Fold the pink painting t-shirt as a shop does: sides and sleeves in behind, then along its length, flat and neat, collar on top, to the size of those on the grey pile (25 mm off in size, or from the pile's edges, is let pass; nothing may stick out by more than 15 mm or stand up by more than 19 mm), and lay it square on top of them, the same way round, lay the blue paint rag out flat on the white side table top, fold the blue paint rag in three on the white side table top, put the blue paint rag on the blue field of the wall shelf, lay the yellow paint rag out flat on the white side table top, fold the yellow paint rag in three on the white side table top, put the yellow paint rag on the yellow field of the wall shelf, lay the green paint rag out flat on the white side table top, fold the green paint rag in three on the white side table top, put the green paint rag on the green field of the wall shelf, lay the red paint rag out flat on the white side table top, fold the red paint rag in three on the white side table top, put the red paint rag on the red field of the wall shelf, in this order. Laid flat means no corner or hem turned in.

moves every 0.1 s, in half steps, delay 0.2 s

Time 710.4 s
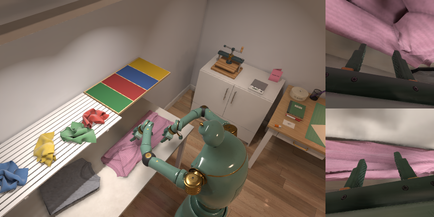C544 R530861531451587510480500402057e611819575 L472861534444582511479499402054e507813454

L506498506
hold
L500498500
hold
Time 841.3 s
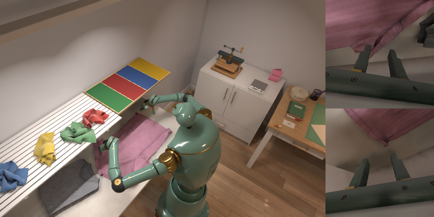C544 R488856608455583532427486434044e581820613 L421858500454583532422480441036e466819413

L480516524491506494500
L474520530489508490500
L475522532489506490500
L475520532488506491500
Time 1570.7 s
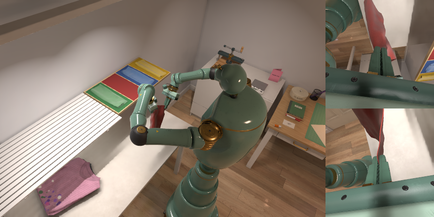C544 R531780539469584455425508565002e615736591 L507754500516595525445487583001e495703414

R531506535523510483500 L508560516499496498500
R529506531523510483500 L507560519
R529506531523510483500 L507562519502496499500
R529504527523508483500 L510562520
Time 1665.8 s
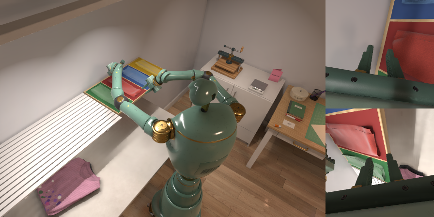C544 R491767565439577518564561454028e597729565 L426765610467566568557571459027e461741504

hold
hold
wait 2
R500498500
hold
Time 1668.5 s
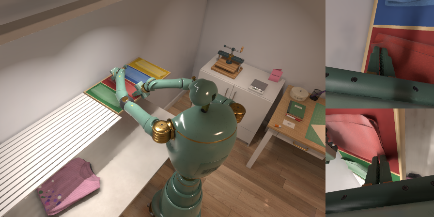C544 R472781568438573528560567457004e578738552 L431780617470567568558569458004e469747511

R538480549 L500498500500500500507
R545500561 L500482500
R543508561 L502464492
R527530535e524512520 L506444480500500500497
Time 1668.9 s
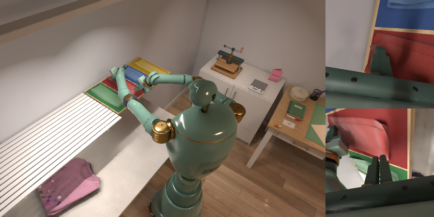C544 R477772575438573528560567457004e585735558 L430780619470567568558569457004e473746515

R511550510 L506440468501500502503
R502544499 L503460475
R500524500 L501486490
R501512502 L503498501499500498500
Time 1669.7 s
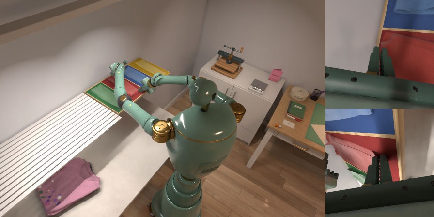C544 R482780582438574528560567457004e588738561 L431769615470567568558569457004e465743508

hold
hold
hold
hold
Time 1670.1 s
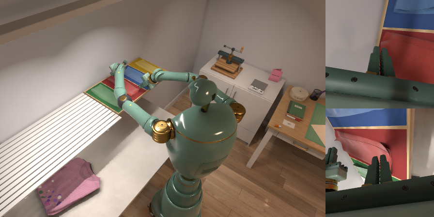C544 R482772582438574528561567457004e588735560 L431769615470567568558569457004e465743508

hold
hold
L502498499
hold
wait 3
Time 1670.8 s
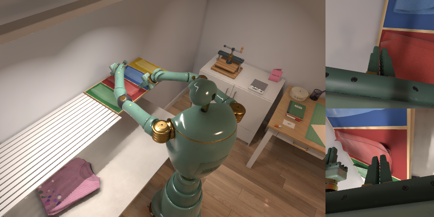C544 R482772582438574528561567457004e588735561 L431769615470567568558569457004e465743508

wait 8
R478500495 L499514494
R454502491 L496530490e487512482
R445504487 L494524490
R450506488 L497508495502500499500
R472522494 L503516498
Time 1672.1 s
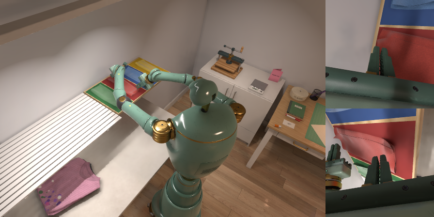C544 R476773581439574528561567457004e583736556 L430773613470567568558569457004e464744507

R494542499 L503532498
R503542501 L502534499
R502530499 L500526500
R501514497 L499512498
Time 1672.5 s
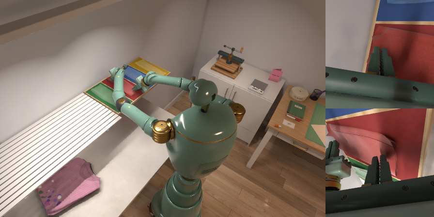C544 R471780580438574528561567457004e576741550 L431779613470567568558569458004e463747505

L501504497
R504508495 L502504492
R511510491e514492515 L502504485
R515508490 L503502479
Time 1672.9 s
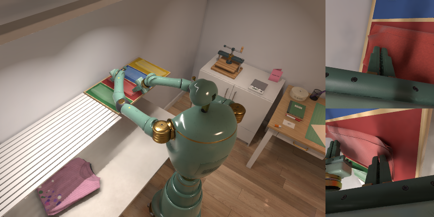C544 R471781580438573529560568458003e577742551 L431780612470566569558570458003e462748504

R518508491 L502502477
R516508492 L503502479
R516508492 L504502481
L503502486
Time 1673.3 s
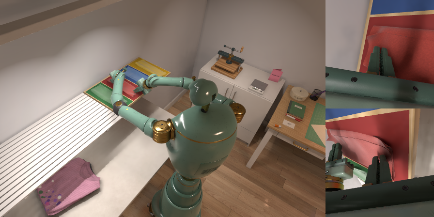C544 R474781578438573529560568458003e580740554 L431780608470566569558570458003e459749500

R505508497 L501500494
L502484503
L504470510
L504474521
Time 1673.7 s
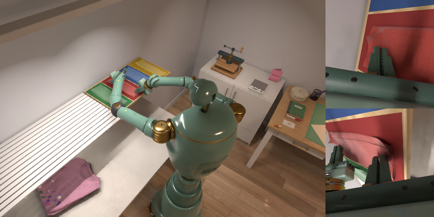C544 R475781577438573529560568458003e582739556 L432780606470566569558570458004e457749497

L502492534
L500502538
L498502534
L496502531
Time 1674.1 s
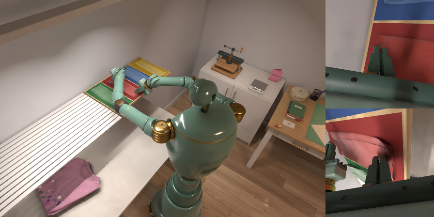C544 R475781577438573529560568458003e582739556 L432776612470567568558569458004e461747503

L494504528
L495508522
L496512517
L498512508
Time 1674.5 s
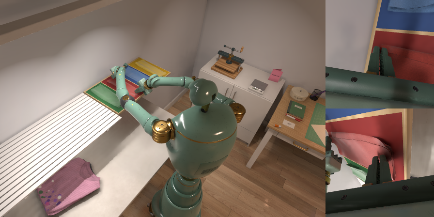C544 R475781577438573529560568458003e582739556 L431777618471567568558569458004e469746511

L500512500
hold
L500502500
hold
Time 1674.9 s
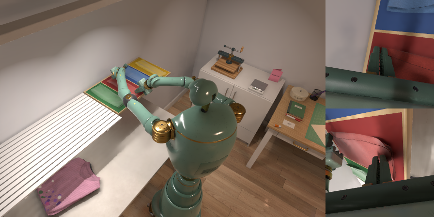C544 R475781577438573529560568458003e582739556 L431780620470566569558570458004e473746515

R502504499 L500498500
R502488499 L501482497
R503466498 L502462492
R513442494 L504442476
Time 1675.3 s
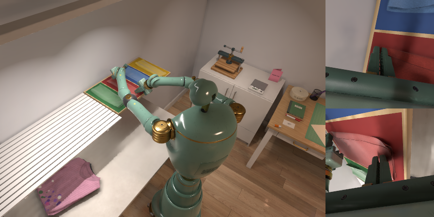C544 R475780577438573528560567457004e582739556 L431779620470567568558569458004e472746514

R522436491 L507438465
R516458492 L505458474
L503484489
L500500500e498492497
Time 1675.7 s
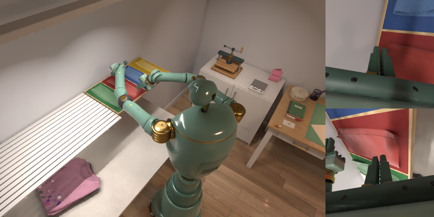C544 R479769576438573528560567457004e585733558 L432767614470566569558570458004e465743508

hold
R501498497
hold
hold
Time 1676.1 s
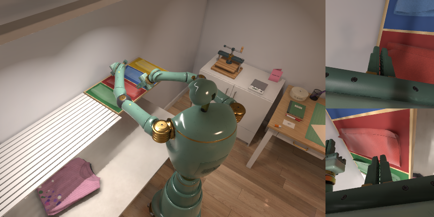C544 R478769576438574528561567457004e585732558 L432768614470566568558569458004e465742507

hold
hold
hold
hold
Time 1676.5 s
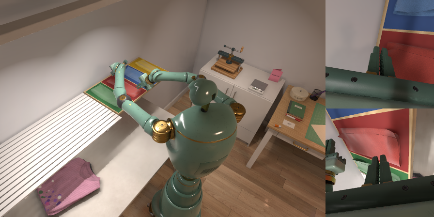C544 R478769576438574528561567457004e585732558 L432768614470567568558569458004e465742507

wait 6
L494514501
L489528505501502502500
L489532512
L489530521
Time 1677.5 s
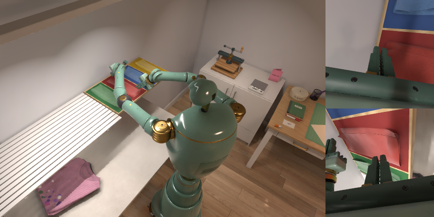C544 R478769576438574528560567457004e585732558 L431771615470566569558570458004e465743508

L493526523
L497524521
L497526511
L498526504
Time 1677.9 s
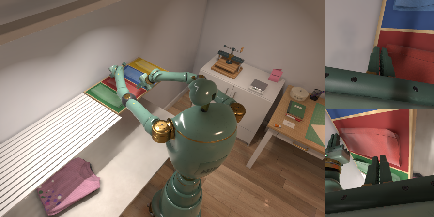C544 R478769576438574528561567457004e585732557 L429777620471566569558570457004e475744516

L497516499
L500506500498498501500
hold
hold
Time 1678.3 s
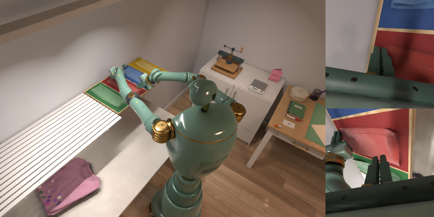C544 R478769576438574528560567457004e585732557 L428780620470566569557570458003e477745518

hold
hold
hold
hold
hold
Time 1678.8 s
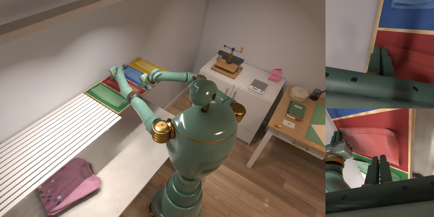C544 R478769576438574528560567457004e585732557 L428780620470566569557570458003e479744519

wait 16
L500488496
L502468492499502498500
L509452480
L518442468499500498500
L519446462
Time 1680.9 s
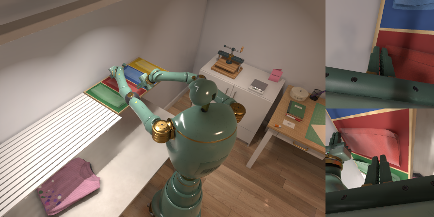C544 R478769576438574528561567457004e585732558 L429776619470567569558570457004e471743514

L514466477
L506490491
hold
hold
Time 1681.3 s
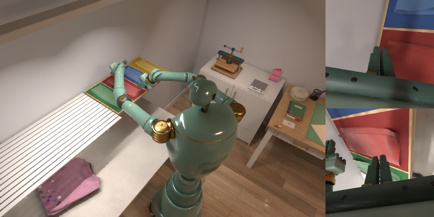C544 R478769576438574528560567457004e585732557 L431767613470567568558569457004e464742507

hold
hold
R498518520 L512518497501500502500
R494538539 L524536497e485516483
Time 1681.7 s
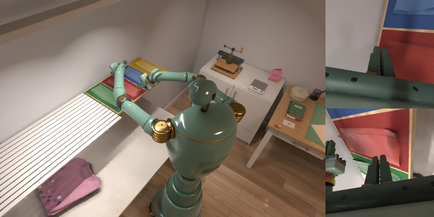C544 R478769576438574528561567457004e585732558 L432767613471567568558569457004e464742507

R497550533 L523540500
R501548516 L517534501
R503536505 L513528502
R502524499 L506524501
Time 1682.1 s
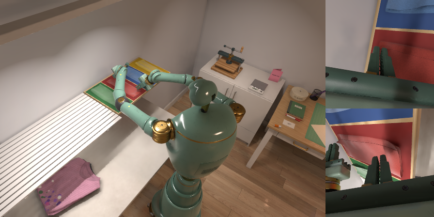C544 R477776582438574528561567457004e583738557 L435773613470566568558570457004e462745505

L500520500
L498516501
L492510505
L486506508
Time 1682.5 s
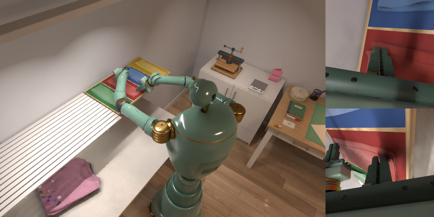C544 R478781582438573528560567457003e584741557 L437779614470566568558570457004e463748505

L483504511
L482504513
L482504513
L481504512
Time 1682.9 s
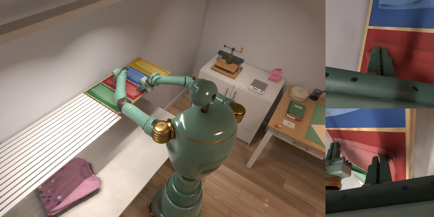C544 R478781582438573528560568457003e584741557 L434780615470566569558570457004e465748507

L480504513500498500497
L478502514500498500503
R500506500 L479498515501500502500
L484500512e565476547
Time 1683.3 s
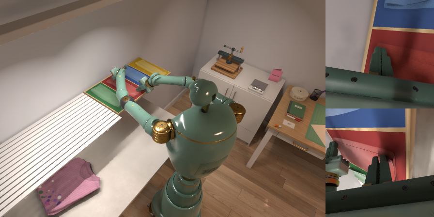C544 R478781582438573528560568457003e584741557 L431780618470567568558570457000e470747512

L492504505
R500504500 L497500499
R501486497 L497484499
R502466496 L497468499
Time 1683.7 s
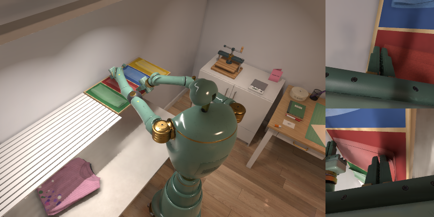C544 R478781582438573528560568457003e584740557 L428780620470566569557570458003e479744519

R508460490 L507456493
R513464483 L516460481
R510468478 L517464471
R508470479 L516466473e455490458
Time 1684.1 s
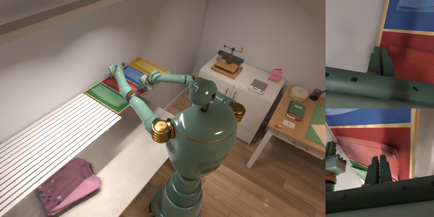C544 R479775581438573528560567457004e585736558 L429773619470566569557570458004e471743514

R509476485e509474504 L514472482
L510486489
hold
hold
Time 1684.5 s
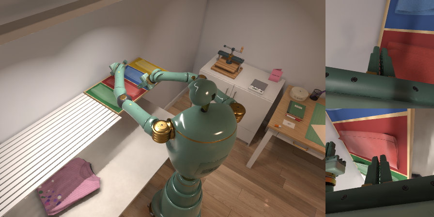C544 R480769577438573528560567457004e587732559 L432767614469566569557570458004e465740507

hold
hold
L502496499
hold
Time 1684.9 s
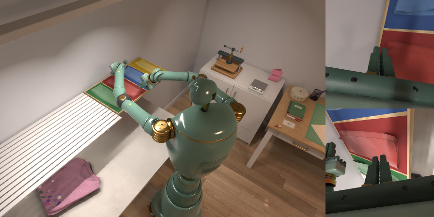C544 R480769578438574528561567457004e587732559 L431767614470566569557570458004e464741507

hold
hold
hold
hold
hold
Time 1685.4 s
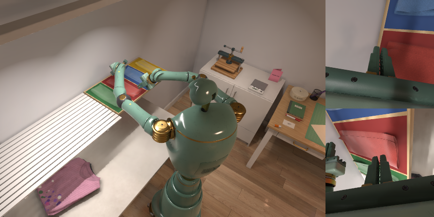C544 R480769577438574528561567457004e587732559 L432767614470566569557570458004e465740507

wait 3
R517494494502496496506 L512492485500496496506
R536490489505492490520 L525482472499492491520
R557484486507488484500 L541472456498486485500
R575480484507484481514 L553466441496482479534
R582480484508482479500 L557464436496480479500
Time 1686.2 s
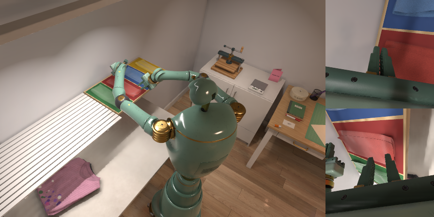C544 R484768577440575528564566460024e590730561 L434765612470567568561568459004e462740504

R582480484509482476512 L555466437495480477540
R579484486509482476500 L553476434493482478540
R578488489509482476509 L553482429493480478519
R578492494509484476500 L556490427495480477500
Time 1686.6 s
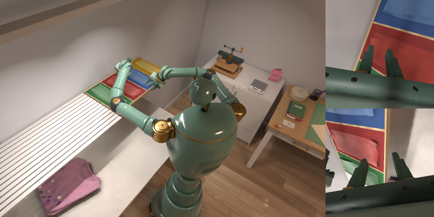C544 R503764573450583526579556475050e604722567 L447757597472574561578555469049e454736493

R579496498507484477509 L559494428495482477509
R579498498507484477500 L558500426493482478500
R579500498509484476510 L557502429493480478510
R579502498509482476500e524488501 L559502428493480478500e489476467
